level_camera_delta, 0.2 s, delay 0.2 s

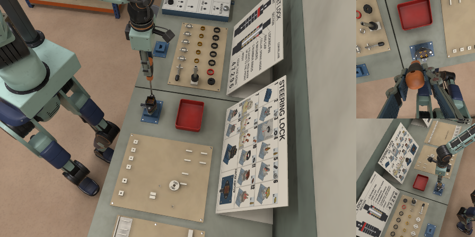R -101 719 604, -1 100 0, -12 0 -99, 31. Base. Camera 1768, 0 87 49, 100 0 0

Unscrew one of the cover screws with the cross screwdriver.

R501499499500561500491 B500500500
